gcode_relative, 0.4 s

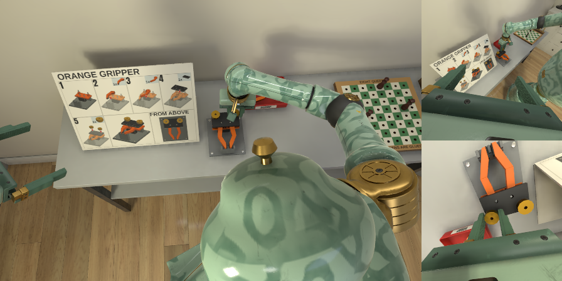R 477 -225 86, 0 0 -100, 50 87 0, 29. L 423 266 466, 27 -77 -57, -96 -24 -13, 110. Base. Camera 97 67 993, 34 -17 -93, -47 -88 -1

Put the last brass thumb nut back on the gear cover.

T1 G91 G1 X0.0 Y0.0 Z0.0 A0.1 B0.3 C-38.5 S43.9
